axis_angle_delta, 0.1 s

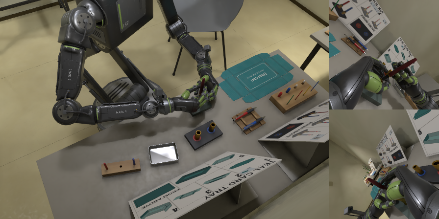R 489 -56 873, 0 100 0, 100 0 0, 9, tips 15 34 125, 24 58 126, 6 59 126, -10 42 56, -22 42 51. L 489 -46 818, 0 -100 0, -100 0 0, 24, tips 15 -27 124, 24 -67 125, 6 -66 125, -10 -40 66, -21 -39 60. Base. Camera 714 -633 1640, -31 45 -84, 80 60 3

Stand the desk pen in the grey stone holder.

right position: 0.0 0.0 0.0; gripper: 0.0; thumb: 0.1 1.1 -0.4; index: -0.1 -0.6 -0.2; middle: 0.0 -0.5 -0.2; ring: 0.0 0.0 0.0; little: 0.1 0.0 0.1
left position: 0.0 0.0 0.0; gripper: 1.9; thumb: 0.0 -0.4 0.0; index: 0.0 0.5 0.0; middle: 0.0 0.4 0.0; ring: 0.0 0.0 0.0; little: 0.0 0.0 -0.1
base: 0.0 0.0 0.0
